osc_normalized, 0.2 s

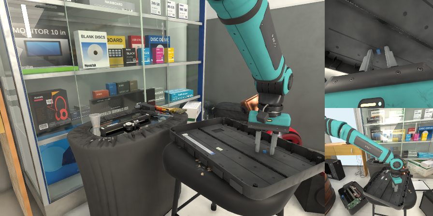R 1050 12 476, 0 0 -100, -31 95 0, 31. Camera 412 -161 785, 68 68 -27, 70 -71 -3

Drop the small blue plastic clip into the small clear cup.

[0.004, 0.001, 0.003, 0.000, 0.000, 0.001, 0.87]
